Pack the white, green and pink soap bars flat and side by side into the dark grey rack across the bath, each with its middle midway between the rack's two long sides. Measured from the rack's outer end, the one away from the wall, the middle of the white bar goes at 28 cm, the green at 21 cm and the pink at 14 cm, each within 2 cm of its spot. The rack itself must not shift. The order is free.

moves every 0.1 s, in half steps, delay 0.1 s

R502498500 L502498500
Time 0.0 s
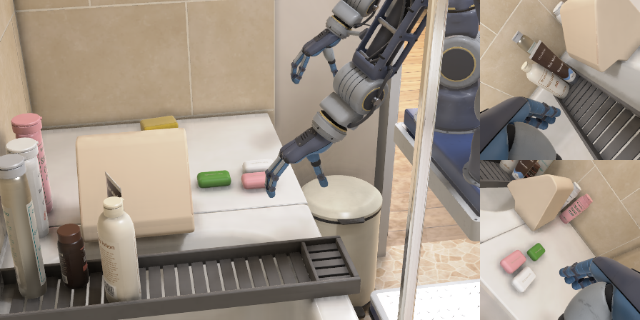C528 R539660664501600500401501484081t513490603i518589604m503590605r489590602e595546638 L521666542499600500599501516081t513510603i518411604m503411605r489410602e593551544

R496502498 L506496496500502500500
R486510497 L511494487500504500500
R474518493 L523492475500508500500
R464526492 L534490466500512500500
R455532490 L540490460500514500500
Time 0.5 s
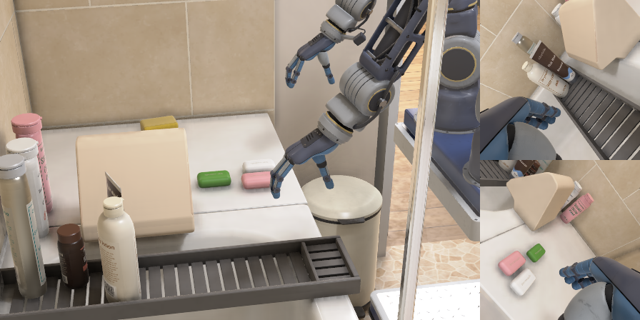C528 R534663663501600500401501484081t513490603i518589604m503590605r489590602e591547638 L525665538499600500599500511081t513510603i518411604m503411605r489410602e596551541

R449536488 L542492456500516500500
R445538487 L544494452500516500500
R443542487 L545494448500516500500
R443546487 L547494446502518500500
R447550491 L547492446502518500500
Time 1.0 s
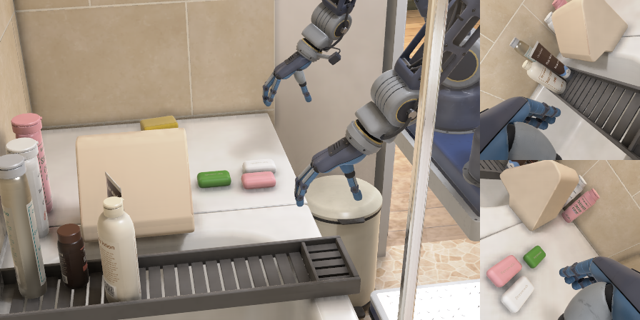C528 R520674660501600500401501484081t513490603i518589604m503590605r489590602e573554640 L536664526500600500600500496081t513510603i518411604m503411605r489410602e611552526

R451554490 L549490447500518500500
R458558492 L551490447500518500500
R464562492 L549488445500518500500
R472564493 L547490444500518500500
R480566495 L545492446500516500500
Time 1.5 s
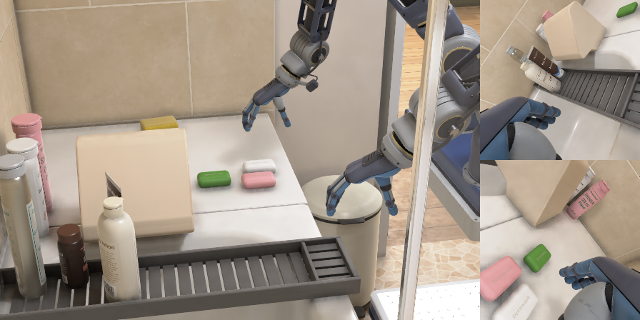C528 R508690657501600500401501484081t513490603i518589604m503590605r489590602e554567639 L549661512500600500598501479081t513510603i518411604m503411605r489410602e634561510

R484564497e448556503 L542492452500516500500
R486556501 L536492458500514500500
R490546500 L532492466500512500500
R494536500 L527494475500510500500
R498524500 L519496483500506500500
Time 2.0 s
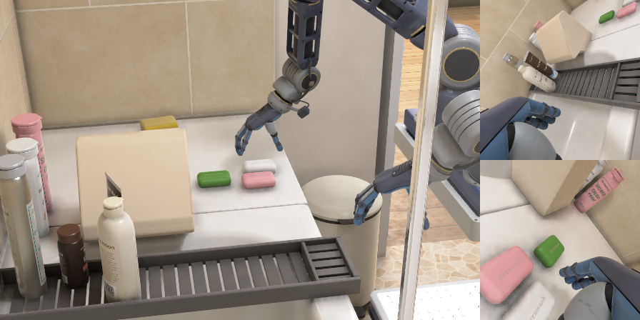C528 R504705656501600500401501484081t513490603i518589604m503590605r489590602e541581639 L558659501499600500594501467081t513510603i518411604m503411605r489410602e651572502

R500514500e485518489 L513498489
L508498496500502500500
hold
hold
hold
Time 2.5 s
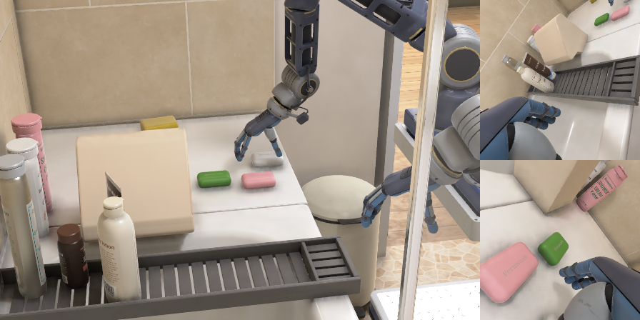C528 R504708656501600501401501484081t513490603i518589604m503590605r489590602e537585638 L560659499499600501593501464081t513510603i518411604m503411605r489410602e655575501

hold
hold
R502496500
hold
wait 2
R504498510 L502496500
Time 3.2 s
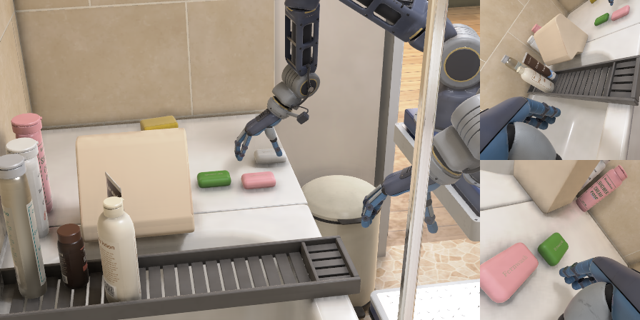C528 R504708656501600501401501484081t513490603i518589604m503590605r489590602e538585637 L560659499499600501593501464081t513510603i518411604m503411605r489410602e655575501

R509496518
R511494525
R514492531
R518492537
R522492539
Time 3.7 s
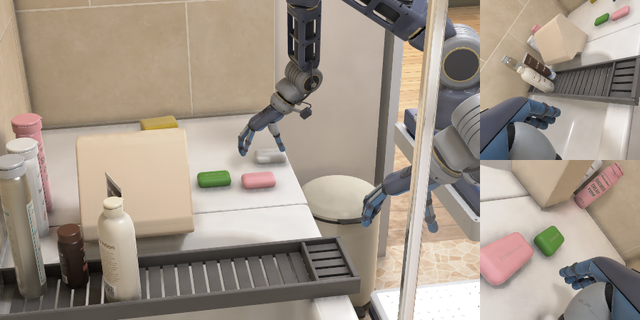C528 R506707662501600501401501485081t513490603i518589604m503590605r489590602e538584641 L560659499499600501593501464081t513510603i518411604m503411605r489410602e655575501

R520496537
R518500535
R515506529
R511510521
R509512514
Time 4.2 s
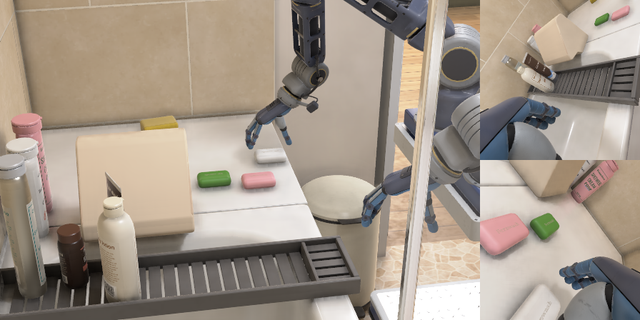C528 R511707671501600500401501484081t513490603i518589604m503590605r489590602e539585647 L560659499499600501593501464081t513510603i518411604m503411605r489410602e655575501

R504508508
hold
R500500500
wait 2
R502504500
R500510500
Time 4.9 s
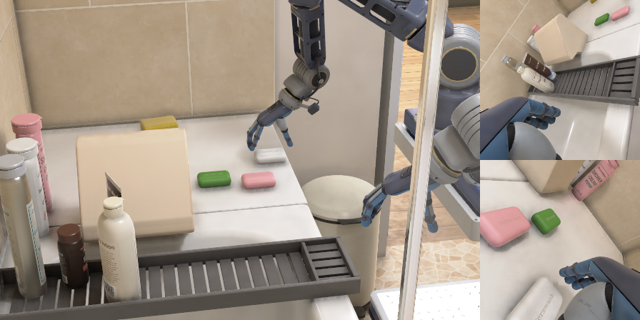C528 R511709673501600501401501484081t513490603i518589604m503590605r489590602e538587649 L560659499499600501593501464081t513510603i518411604m503411605r489410602e655575501

R500514500
R500518500500502500500
R500522500e490520508
R502522500
R502518502 L502500502
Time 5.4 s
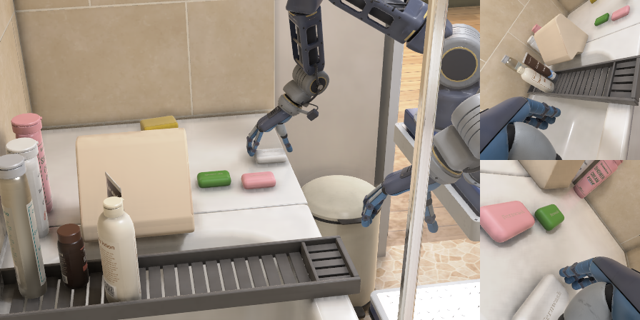C528 R511714672501600500401501485081t513490603i518589604m503590605r489590602e536591650 L560659499499600501593501464081t513510603i518411604m503411605r489410602e655575501

R502514502500502500500
R502510502
hold
R504504500
Ri500497501
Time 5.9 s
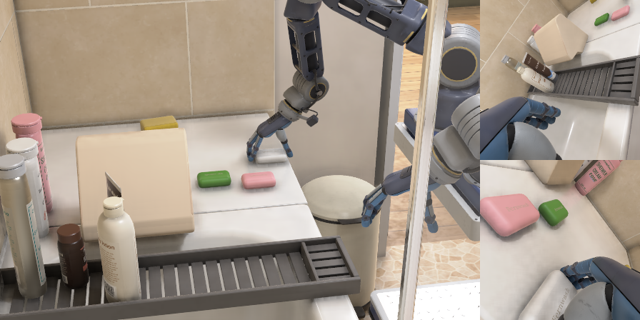C528 R511717673501600500401501486081t512488603i518591603m503590605r489590602e535594651 L560659499499600501593501464081t513510603i518411604m503411605r489410602e655575501

Rt500502501
Ri500496502
Ri500495502m500495500r500495500
Rt500502501i500495502
Ri500498501m500495500r500495500
Rt500502501m500495500r500495500
Rm500495500r500495500
Rt500506502i500496501m500499500r500499500
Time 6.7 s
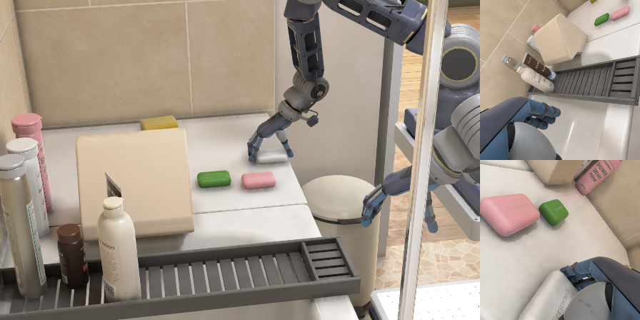C528 R511717673501600500401501486081t512487602i518590604m503584605r489583602e535594651 L560659499499600501593501464081t513510603i518411604m503411605r489410602e655575501

Rt500514504i500493502m500499500r500499500
Rt500521505i500491503m500497501r500498500
Rt500515504i500495502
Rt500508502i500497501m500498500
Ri500495502
Rt500510503
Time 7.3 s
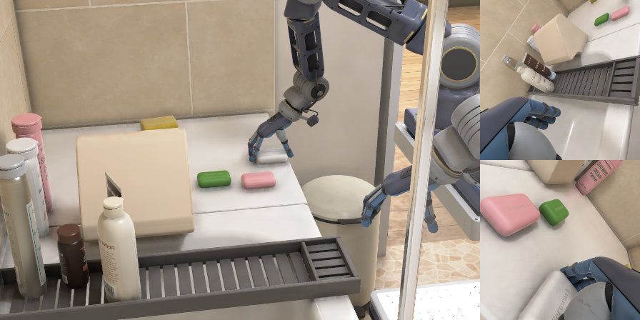C528 R511717673501600500401501486081t513488603i518590604m503584605r489583602e535594651 L560659499499600501593501464081t513510603i518411604m503411605r489410602e655575501

Rt500508502
hold
R500496500
R500490500
R500482498t499509502m500498500r500497501
R500474496
R496470490500498502500t499511503i499494502m500497501
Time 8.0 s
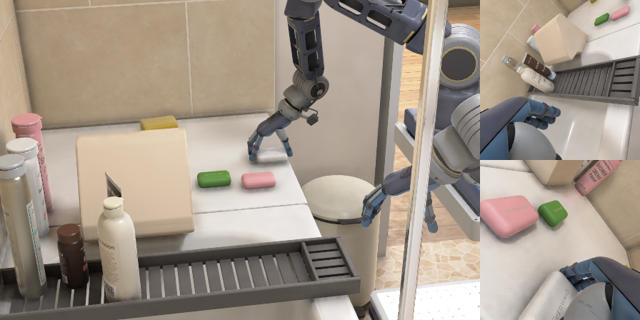C528 R511715672501600500401501486081t513490603i518589604m503584605r489583602e535593650 L560659499499600501593501464081t513510603i518411604m503411605r489410602e655575501

R491468486500496500500
R489468485500496500500t499513503i500493502m500496500
R489472487500496500500t500515503i500492502
R493478488500496500500t500517504
R493482488500496500500i500492502m501495500
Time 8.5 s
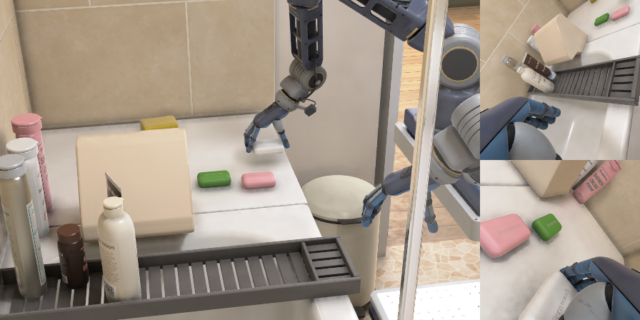C528 R509708669501600501401501483081t512490603i518588605m503584605r489583602e538586647 L561659499499600501593501464081t513510603i518411604m503411605r489410602e655575501

R496488492t499517503m501494500
R498492496500498500500
R500494500
hold
hold
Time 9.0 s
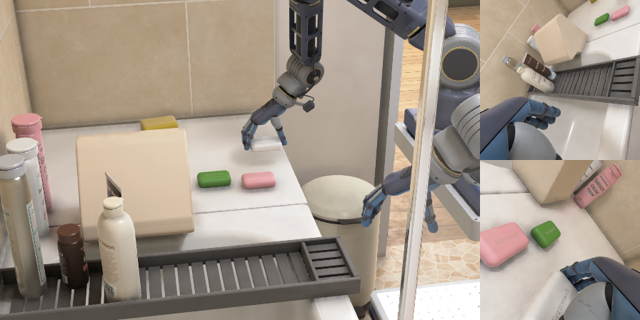C528 R507705667501600501402501481081t512491604i518587605m504584605r489584602e540583645 L561659499499600501593501464081t513510603i518411604m503411605r489410602e655575501

R502492490500496500500
R499486474500490500500
R496480456500486502500
R493478444500482500500e513478479
R495478430500476500500t499515503r501495501 Le502506496
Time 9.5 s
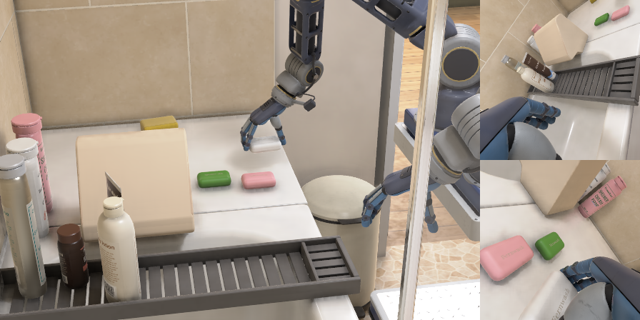C528 R507703660500600501404501474081t512491604i518587605m504584605r489584602e541581642 L561659499499600501593501464081t513510603i518411604m503411605r489410602e655575501

R494478422500472500500
R494480420498472500500
R494486422498472500500
R496492424500472500500
R498496424500472500500
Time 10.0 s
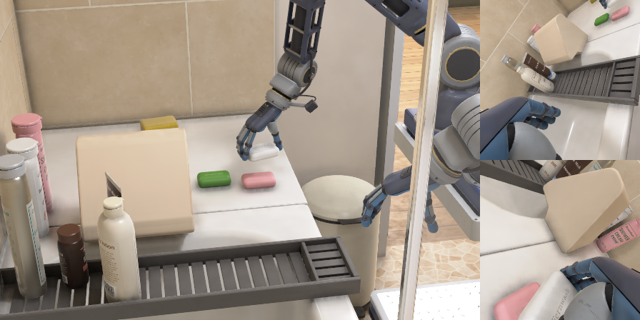C528 R505698640500600501413501450081t512491604i518587605m504584605r490584602e544576634 L561659499499600501593501464081t513510603i518411604m503411605r489410602e655575501

R500496426500472500500
R501496430500472500500
R499496430498470500500
R499494430498470500500
R501492430500472500500
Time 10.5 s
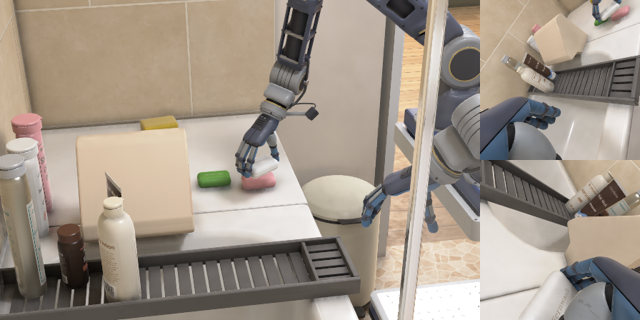C528 R504698620500600500430501429081t512491604i518587605m504584605r490584602e544575626 L561659499499600501593501464081t513510603i518411604m503411605r489410602e655575501

R503490432500472500500
R501492432500472500500
R500496428500472502500
R500498428500472500500m499494501r500496501
R496496428498470500500
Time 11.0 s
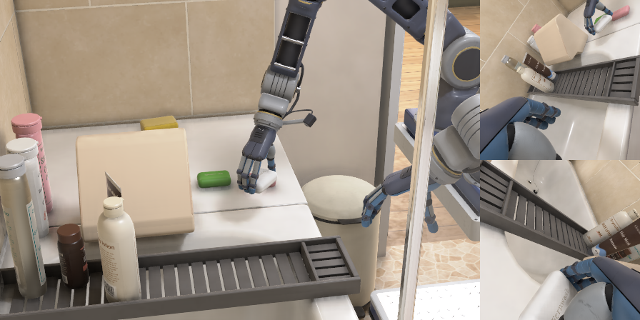C528 R505697601500600501450501413081t512491604i518587605m504584605r490584602e545575618 L561659499499600501593501464081t513510603i518411604m503411605r489410602e655575501

R494496428498470500500
R494498428500472500500
R492500426500474500500
R490502424500474500500
R488504420500472502500
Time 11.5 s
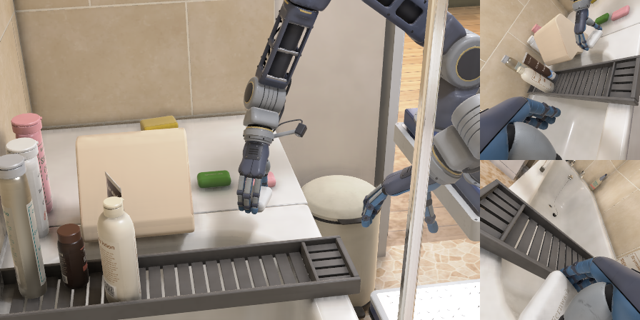C528 R503697581500600501475501403081t512491604i518587605m503584606r490584603e545578609 L561659499499600501593501464081t513510603i518411604m503411605r489410602e655575501

R484504421500474502500
R478502423500476500500
R472500427500476500500
R468500429498476500500
R467498432498478500500
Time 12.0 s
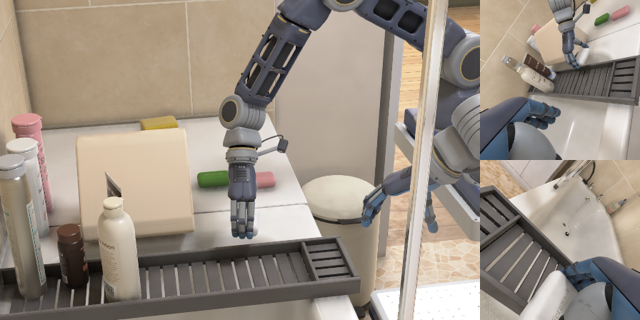C528 R497698560500600501499501400081t512491604i518587605m503584606r490584603e543585599 L561659499499600501593501464081t513510603i518411604m503411605r489410602e655575501

R463502436500482500500
R457510438500484502500
R457520446498488502500
R460528458498492500500
R467528472500496500500
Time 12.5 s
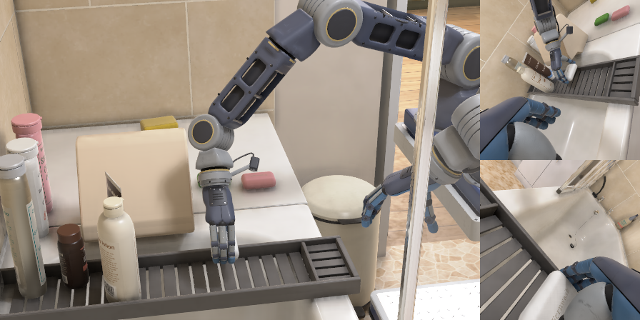C528 R486702544500600500514500401081t512491604i518587605m503584606r490584603e538600590 L561659499499600501593501464081t513510603i518411604m503411605r489410602e655575501

R473524481500498502500
R481516489
R488512497
R494504500
hold
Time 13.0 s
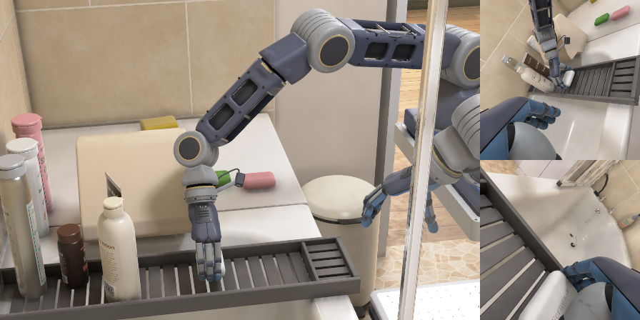C528 R480707540499600501515501401081t512491604i518587605m503584606r489584603e535612587 L561659499499600501593501464081t513510603i518411604m503411605r489410602e655575501

hold
Rt498515503i500493502m501493500r500497500
hold
R502500500
R502502500
R502508500
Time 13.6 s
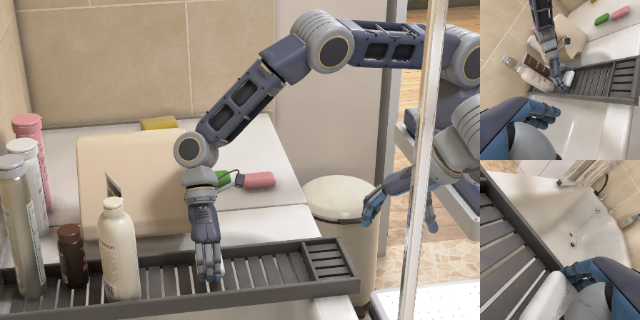C528 R480708540499600500515501401081t511490603i518587605m504584606r489584602e535612587 L561659499499600501593501464081t513510603i518411604m503411605r489410602e655575501

R500512500t500515503r500496501
R502518500
R502518500e500518492
R502514500
R502510500
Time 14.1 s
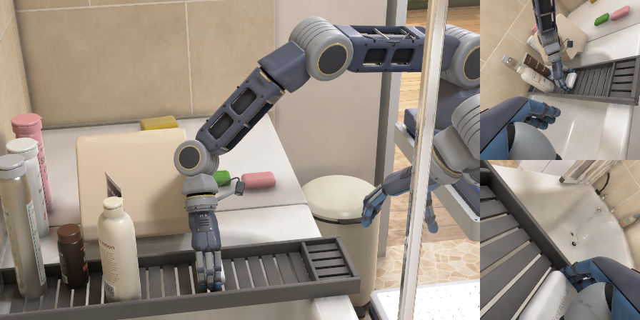C528 R480712540499600500515501401081t512491603i518587605m504584606r489584603e534615587 L561659499499600501593501464081t513510603i518411604m503411605r489410602e655575501

R502506500500500500500
R502502500
R502500500
hold
hold
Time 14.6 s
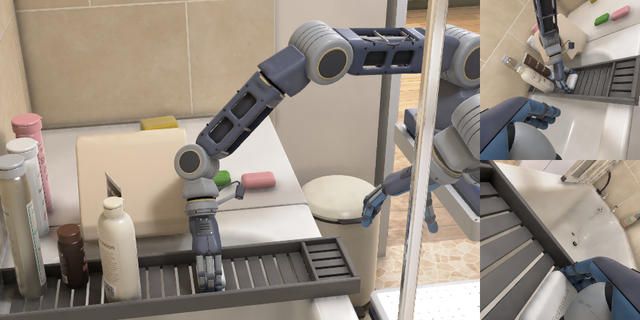C528 R481714540499600501515501401081t512491603i518587605m504584606r489584603e534617586 L561659499499600501593501464081t513510603i518411604m503411605r489410602e655575501

Rt501514503m499494500
Rt501511503i500495502m499495501r500497500
Rt500504501i500498500m500498500r500499500
Rt499500500i500501500m501501500r500501500
Rt499498499i500502499m501503500r500503500
Rt499497499i500503499m500504500r500504500
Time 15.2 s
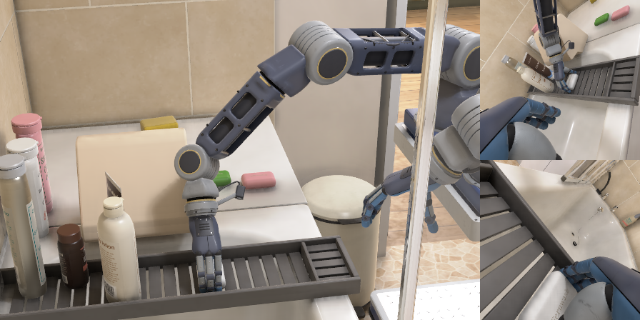C528 R481714540499600501515501401081t513489603i518588604m503584606r489584603e534617586 L561659499499600501593501464081t513510603i518411604m503411605r489410602e655575501

hold
Rm500502500r500502500
Ri500502499
hold
Ri500503499
Rt500501501
hold
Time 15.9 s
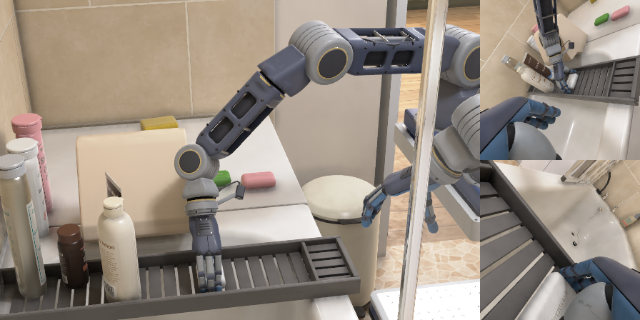C528 R481714540499600501515501401081t512485602i518590604m504588606r489588603e534617586 L561659499499600501593501464081t513510603i518411604m503411605r489410602e655575501

Ri500501500
hold
R502496500i500499501
R502482500
R504466500
R508450504t501501500m500501500r500501500
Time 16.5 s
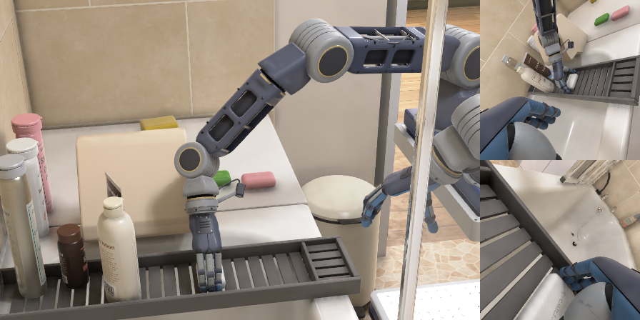C528 R481712540499600501515501401081t512487602i518590604m504588606r489588603e535616586 L561659499499600501593501464081t513510603i518411604m503411605r489410602e655575501

R514440509500502500500t501502501i500501500
R533442528500510500500i500501500
R554452547500516500500t500502501r500501500
R557464561500520500500e530410531
R553474569500522498500e526426535
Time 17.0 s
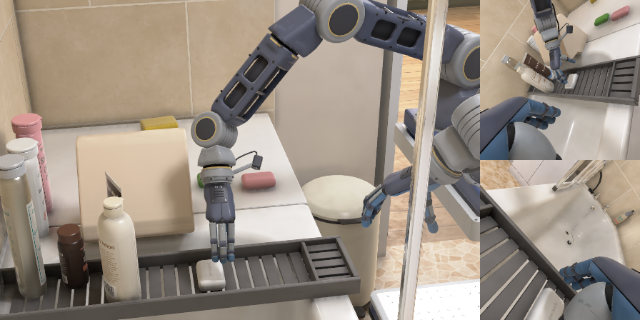C528 R489699547499600500507500400081t512489603i518589604m504589606r489590603e539598590 L561659499499600501593501464081t513510603i518411604m503411605r489410602e655575501

R544486580500528498500e518440543
R536492586500530500500e512450549
R532492589502530500500
R528492585500532500500
R520494581500532500500
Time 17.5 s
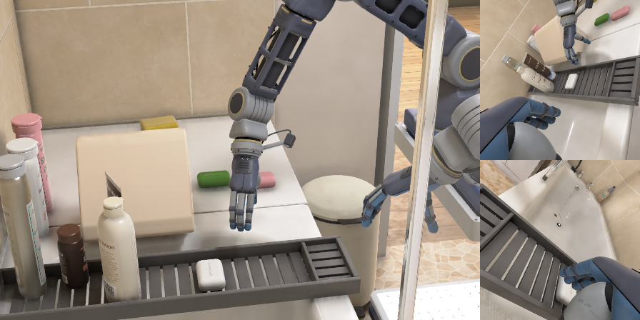C528 R499695568500600501481501402081t512489603i518589604m504589606r489590602e544581602 L561659499499600501593501464081t513510603i518411604m503411605r489410602e655575501

R512498582500532500500
R504500576500532500500
R497502570500532500500
R493502566500532500500
R491498563500532500500
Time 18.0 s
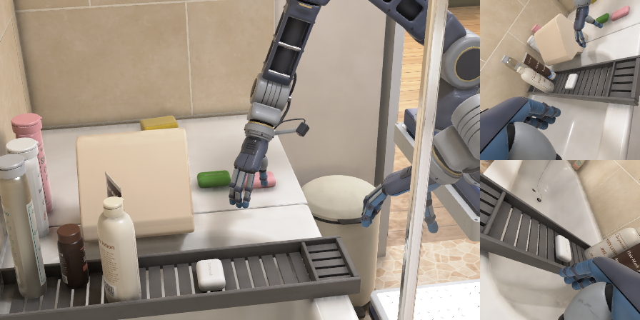C528 R500696589500600500452500412081t512489603i518589604m504589606r489590603e546576613 L561659499499600501593501464081t513510603i518411604m503411605r489410602e655575501

R489498559500532500500
R491500557500532500500
R491500557500532500500
R489500557500532500500
R487498555500532500500
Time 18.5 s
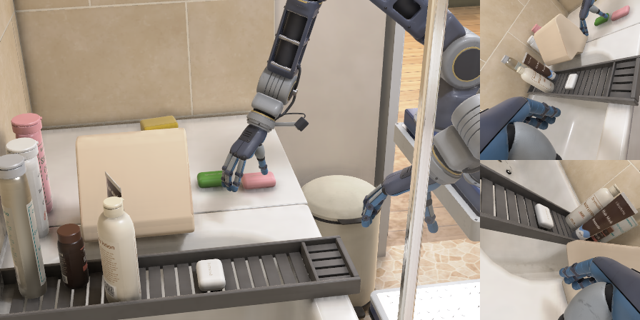C528 R497696604500600500428500430081t512489603i518589604m504589606r489590603e546575617 L561659499499600501593501464081t513510603i518411604m503411605r489410602e655575501

R485498555500532500500
R483498557500532500500
R481500561502532500500
R477500565502532500500
R469502568500532500500
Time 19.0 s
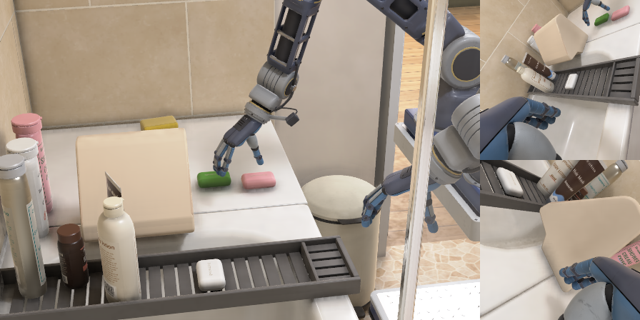C528 R492696620501600501411501454081t512489603i518589604m504589606r489590603e545575620 L561659499499600501593501464081t513510603i518411604m503411605r489410602e655575501

R461508570500532500500
R455514570500530500500
R451518566500524502500e474532531
R453524556500520502500e474536531
R464532538500514500500
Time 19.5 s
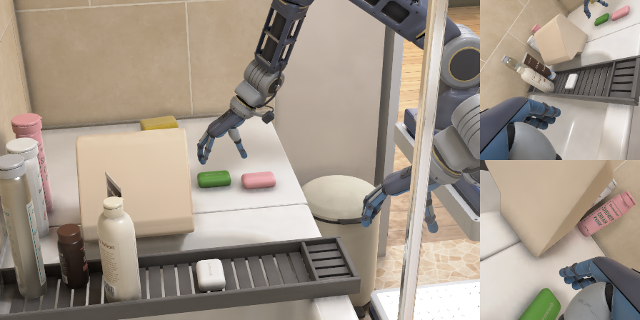C528 R481700638501600500402501479081t512489603i518589604m504589606r489590603e540581626 L561659499499600501593501464081t513510603i518411604m503411605r489410602e655575501

R477538519500508500500
R488534507
R496524502
hold
hold
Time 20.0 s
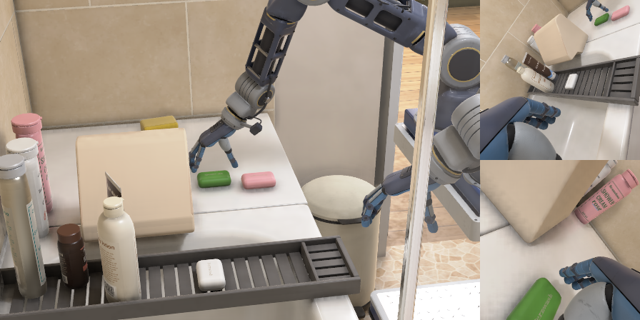C528 R476708642501600500401501484081t512489603i518589604m504589606r489590603e534590628 L560659499499600501593501464081t513510603i518411604m503411605r489410602e655575501

R500498500
hold
R502500500
R502504502
R500508502
R500514502
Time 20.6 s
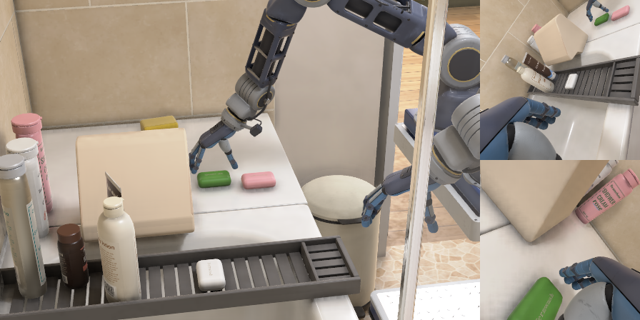C528 R476709642501600500401501484081t512489603i518589604m504589606r489590603e534590628 L561659499499600501593501464081t513510603i518411604m503411605r489410602e655575501

R500520500
R500522500
R500524500
R500518500
R502514498
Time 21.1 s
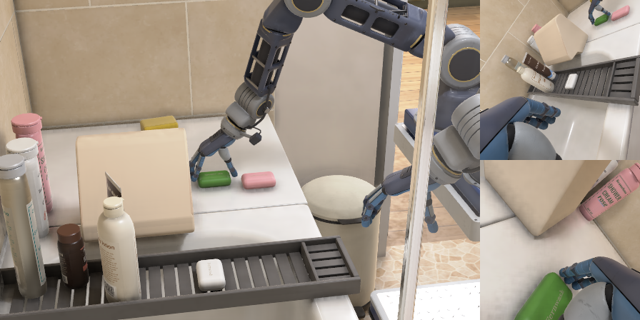C528 R476715642501600500401501484081t512489603i518589604m504589606r489590603e531595627 L561659499499600501593501464081t513510603i518411604m503411605r489410602e655575501

R502508500
R502506502
Ri500499500
Rt501502501
Ri500498501
hold
Rm500496499r500495500
Ri500499500
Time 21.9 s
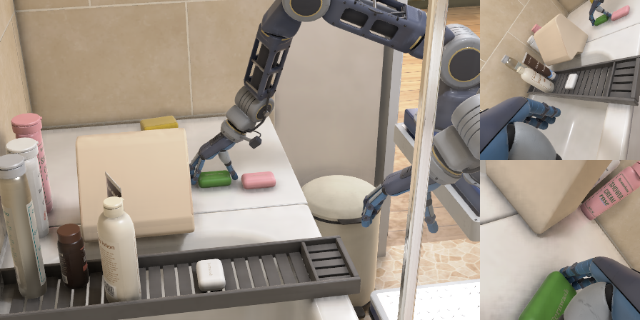C528 R475716642500600500401500484081t513488603i518590604m504589606r489590602e530597626 L561659499499600501593501464081t513510603i518411604m503411605r489410602e655575501

Rt500501500m500496499
Rm500495500r500496500
Rm500494500
Rt500502501m500494501r500496500
Rt500511503i500498501m500499501r500497500
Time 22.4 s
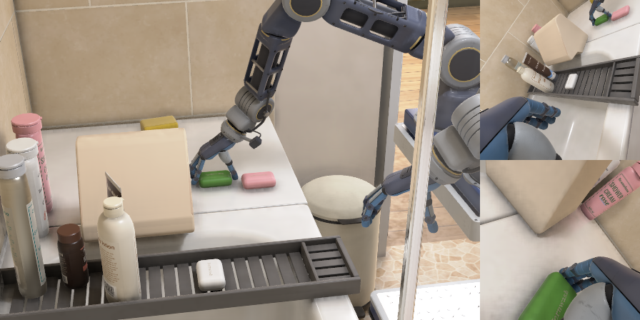C528 R476717642500600500401500484081t513487602i518588604m504582605r489583603e530597626 L561659499499600501593501464081t513510603i518411604m503411605r489410602e655575501

Rt500519504i500495501m500498500
Rt500526504i500492502m500496500
Rt500524504i500490503m500493500r501497500
R500500500t499521503m500491500r501495501
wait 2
Rm500492500r500496500
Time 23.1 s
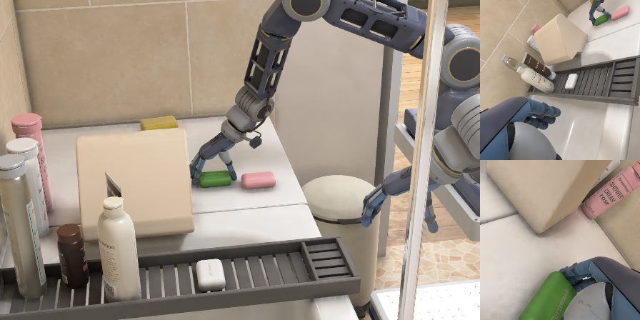C528 R476717642500600500401500484081t513491604i518588605m504583605r489583602e530597626 L561659499499600501593501464081t513510603i518411604m503411605r489410602e655575501

hold
R500500500
R500490500
R500480500e508482508
R500468500r500495501e512472509
R500460500e516468507
R509458490500496500500e520464499
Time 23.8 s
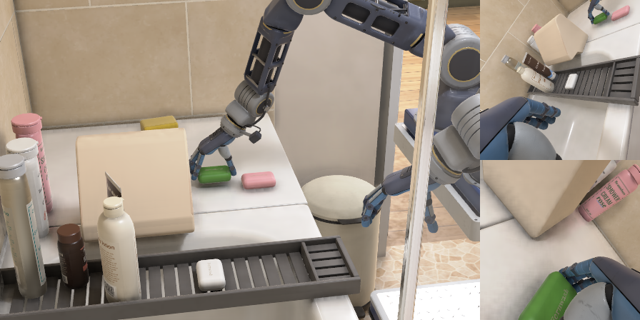C528 R475712642501600500401501484081t513492604i518588605m503583605r489583602e532594627 L561659499499600501593501464081t513510603i518411604m503411605r489410602e655575501

R521460477500492500500e522462493
R532460462500484500500e523458487
R542464452500478500500t498520503r501495501e525460483
R547470438500474500500e527464477
R545476430500472500500e525470477
